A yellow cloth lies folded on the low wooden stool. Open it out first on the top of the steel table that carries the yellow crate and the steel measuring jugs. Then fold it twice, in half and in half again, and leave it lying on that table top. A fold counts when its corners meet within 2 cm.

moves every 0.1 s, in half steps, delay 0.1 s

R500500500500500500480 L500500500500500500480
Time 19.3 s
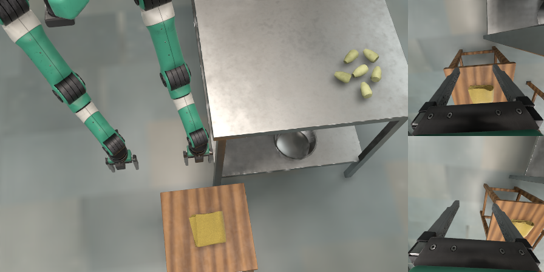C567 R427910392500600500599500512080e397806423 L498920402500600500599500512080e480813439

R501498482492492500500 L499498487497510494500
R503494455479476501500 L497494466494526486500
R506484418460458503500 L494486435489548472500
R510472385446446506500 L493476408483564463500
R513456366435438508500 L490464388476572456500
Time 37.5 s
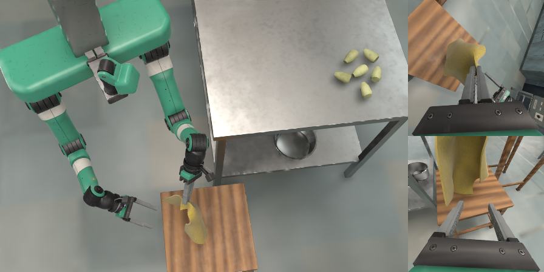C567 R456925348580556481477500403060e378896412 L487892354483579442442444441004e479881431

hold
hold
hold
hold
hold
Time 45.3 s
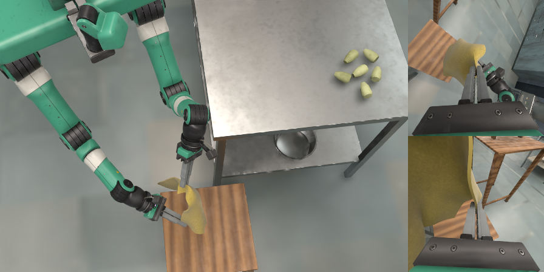C567 R488879332579553470464500407003e399833394 L487840354483579442442444441004e479829431

R472456494 L504498490487518482500
R466446494501498501500 L506498489484524476500
R465440493 L507496487482528473500
R462438490 L508496486480528472500
R460438492 L508496486480528472500
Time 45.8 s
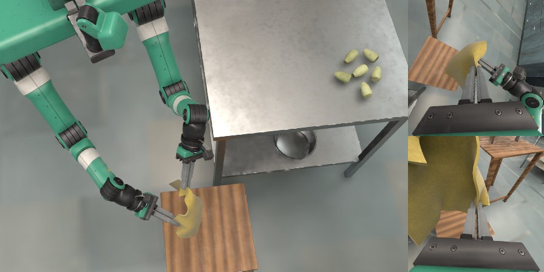C567 R482868331579554471465500406003e395835396 L488839352486575436425450457004e478830432

R460436492500498503500 L508496486480528472500
R462436493 L507496487482528473500
R462436493 L507496487482528473500
R462438493 L507496487482528473500
R463438492501498501500 L508496486480528472500
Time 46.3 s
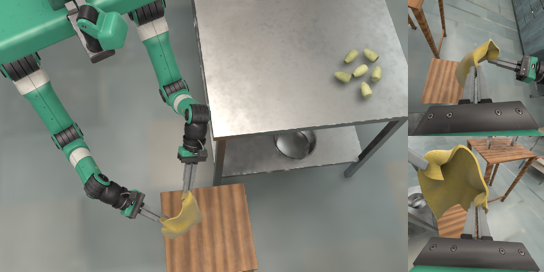C567 R473853329578555471466500406003e391836395 L490838349487569429409464482004e478832435

R462436490 L508496486480528472500
R463434489 L508496486480528472500
R469434486500498500500 L508496486482528473500
R477434480500498497500 L508494486482528473500
R490432473499498493500 L510490484482528473500
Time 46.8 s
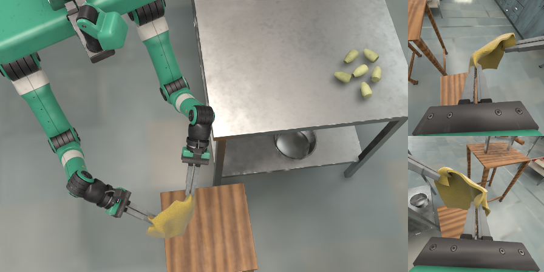C567 R465839326578555472467500406003e390834390 L492838346485561422402484506004e478833437

R497432466496498490500 L511482483480528475500
R504432465496498487500 L520458475480520483500
R507434462496498487500 L533434465479510493500
R510434459494500486500 L538414456479504501500
R510434459494500486500 L541410456480502503500
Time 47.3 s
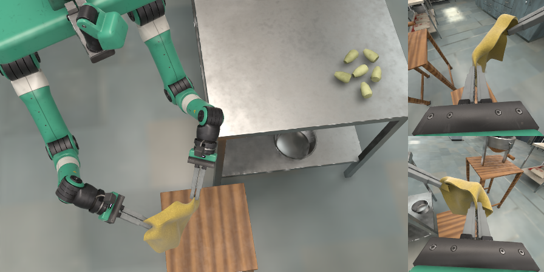C567 R465824319583548472468500405003e391828381 L497829340480551417403499523004e482830435

R508444466494500489500 L534420463483502503500
R506454475497500492500 L527434470486502503500
R504468482497500494500 L520452480
R501478487499500496500 L513468487493500501500
R501486493 L507482493
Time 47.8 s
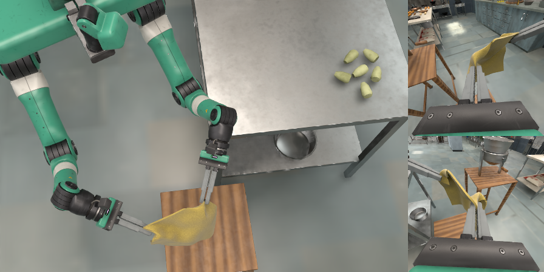C567 R466813312586541471469500405003e392822375 L503814333478542412403500524004e489822429

hold
hold
hold
hold
hold
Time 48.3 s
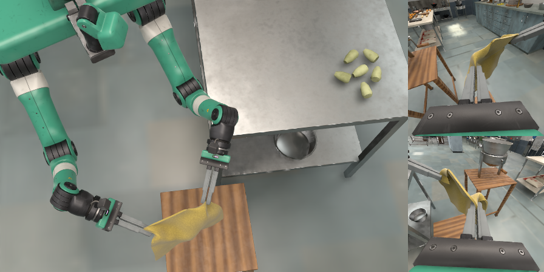C567 R467812312587541471469500405003e393821374 L504812332478540411403500524004e490821428

hold
hold
hold
hold
hold
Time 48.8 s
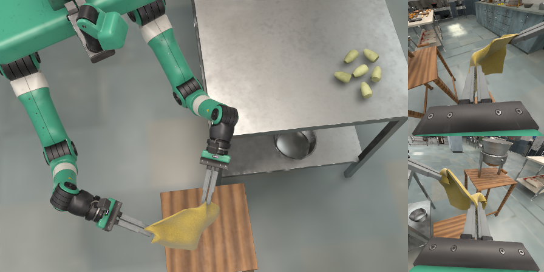C567 R467812312587541471469500405003e393821374 L504812332478541411403500524004e490821428

hold
hold
hold
hold
hold
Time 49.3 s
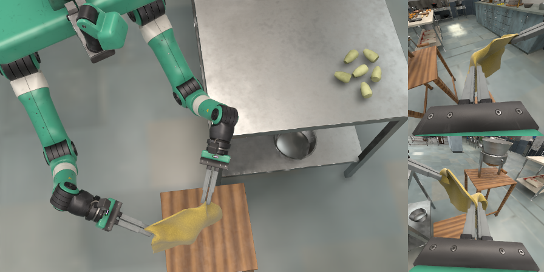C567 R467812312587541471469500405003e393821374 L504812332478541411403500524004e490821428

hold
hold
hold
hold
hold
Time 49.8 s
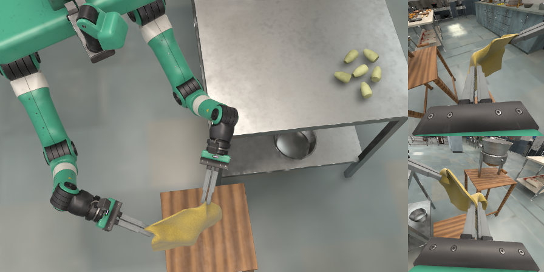C567 R467812312587541471469500405003e393821374 L504812332478541411403500524004e490821428

hold
hold
hold
hold
hold
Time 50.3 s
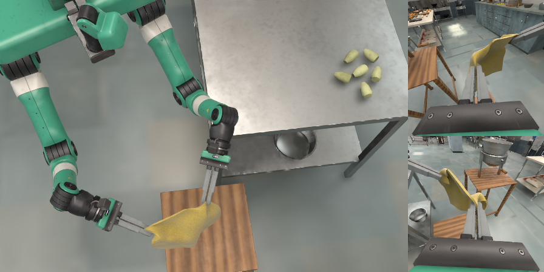C567 R467812312587541471469500405003e393821374 L504812332478541411403500524004e490821428

hold
hold
hold
hold
hold
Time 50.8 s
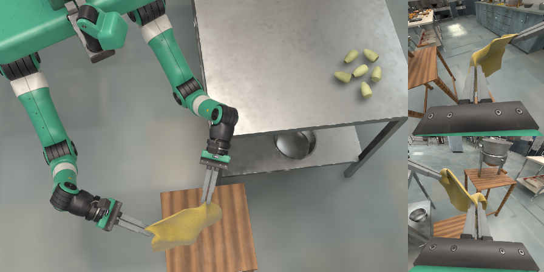C567 R467812312587541471469500405003e393821374 L504812332478541411403500524004e490821428

hold
hold
hold
hold
hold
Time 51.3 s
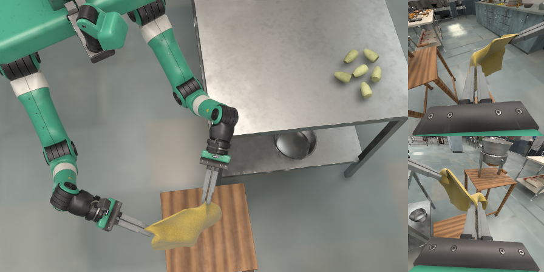C567 R467812312587541471469500405003e393821374 L504812332478541411403500524004e490821428

hold
hold
hold
hold
hold
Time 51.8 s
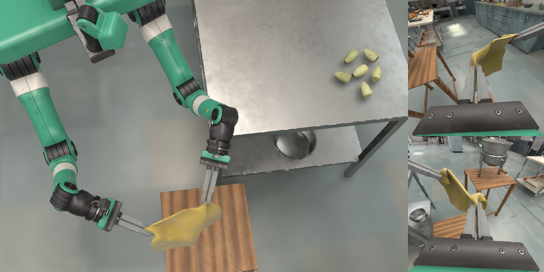C567 R467812312587541471469500405003e393821374 L504812332478541411403500524004e490821428

hold
hold
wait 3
B500500503
B501501510
B501501519
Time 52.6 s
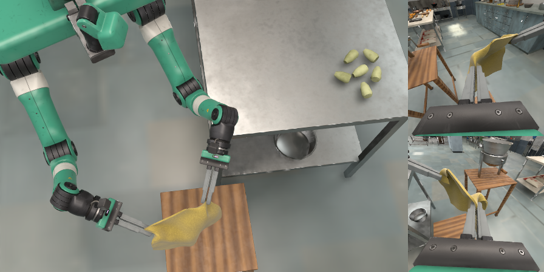C567 R467812312587541471469500405003e393821374 L504812332478541411403500524004e490821428

R501500499 B502501527
B502502535
B503502543
B503502550
B503503557
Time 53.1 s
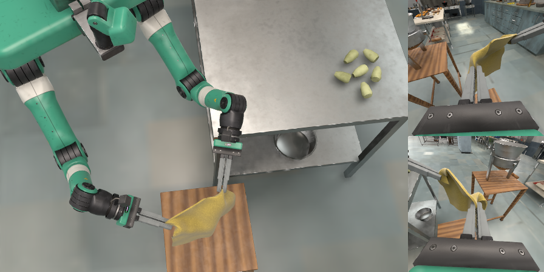C567 R486812319590541483481500402003e406821371 L520812345490540409401500511004e494821439

B503504563
B503505568
B503505572
B503505576
B504504579
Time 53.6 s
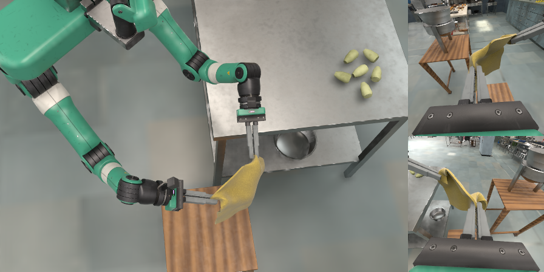C567 R515812338591541503504500400003e424821371 L543812370510540409401500489004e497821455

B505504581
B505504582
B505505582
B505505581
B505504580
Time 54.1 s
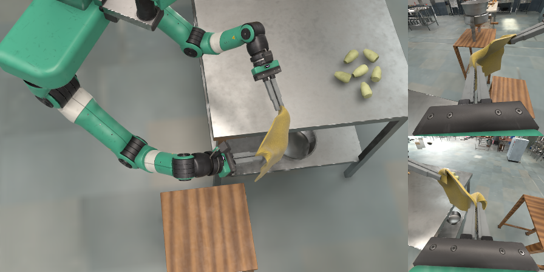C567 R550812377585541533537500407003e456821379 L566812417540540418410500456003e493821484

B505504578
B504504575
B504504570
B504503565
B504503559
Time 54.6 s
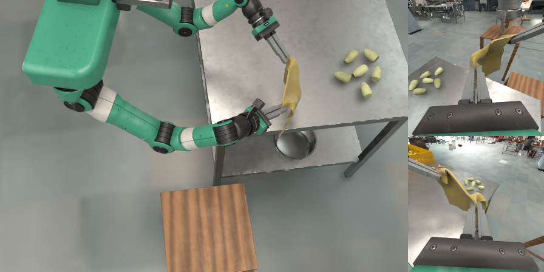C567 R568812417572541556561500421003e477821392 L572812459561540432426500433003e484821503

B503503553
B503502547
B502502540
B502501531
B502501523
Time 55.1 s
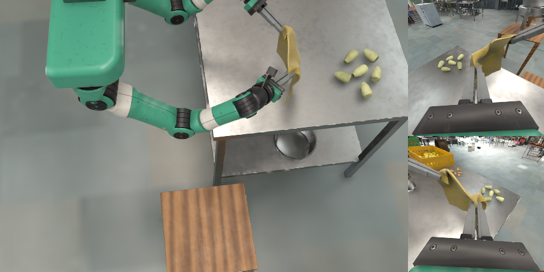C567 R574812442562541567574500432003e486821401 L570812485572540443438500421003e477821512

B501501515
hold
hold
hold
hold
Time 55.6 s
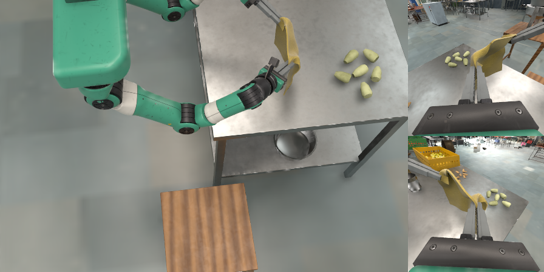C567 R574812450559541570577500436003e489821404 L568812492574541447442500418003e474821514

hold
hold
hold
hold
hold
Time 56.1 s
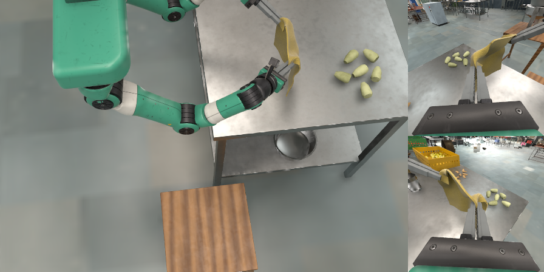C567 R574812450559541570577500436003e489821404 L569812492574540447442500418003e474821514

hold
hold
hold
hold
hold
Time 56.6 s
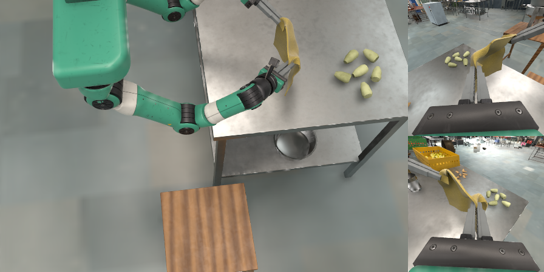C567 R574812450559541570577500436003e489821404 L569812492574540447442500418003e474821514

hold
R518506493500502500500 L516506493500496500500
R533516484500504500500 L530514484500494500500
R531534477499506501500 L535530476501494501500
R513548476 L524544473501494501500
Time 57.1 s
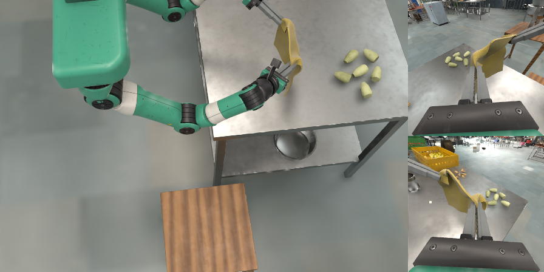C567 R577813449559541570576500435003e490820403 L571813491575541448443500418003e475821513

R473554479496500504500 L487550479504498504500
R439548484494496506500 L450548484506502506500
R418542489493494507500 L428542490506506506500
R412540492493492507500 L419540490504506507500
R415542492493492507500 L421542492504508507500
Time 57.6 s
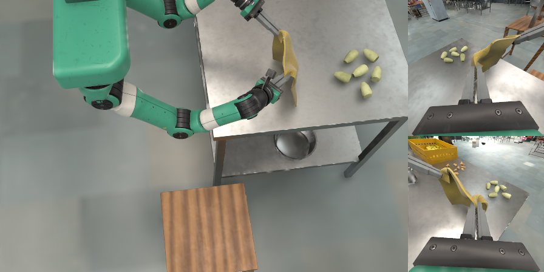C567 R568824444558545568576500435003e481829401 L565824486574545449443501418003e468828510

R418548492493492504500 L424548492506508508500
R419554493493492504500 L428554490506508508500
R422558493494492506500 L432558492504506507500
R428562493494492506500 L436564493504506507500
R431566493494492506500 L441568494504506507500
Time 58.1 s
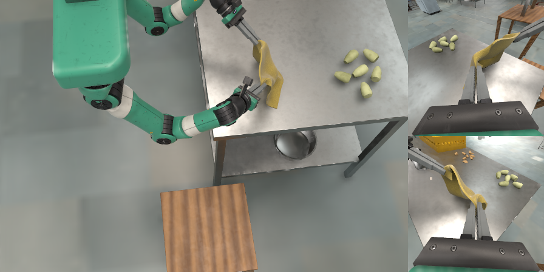C567 R552834442553550568579500439003e469836401 L550834484569550448439500420003e458835508

R435570494496494504500 L446572494504506507500
R438572494496494504500 L449572494504506504500
R441574494496494504500 L452574494504506504500
R442576493494494503500 L452576494504506504500
R442576493494494503500 L455578494504506504500
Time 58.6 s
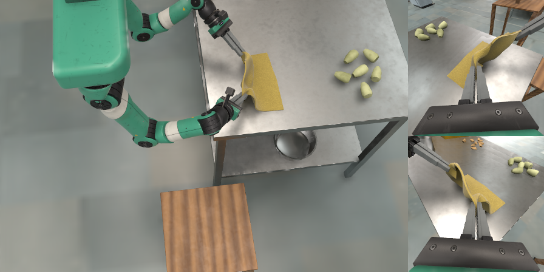C567 R537850440548554569582500443003e454842401 L538850483564554446436500423003e444841506

R443574494496496504500 L455576494504506504500
R451564496496496504500 L459564496504504504500
R459550496496496504500 L466548497504504504500
R470534496 L476534499
R480522497 L483524497
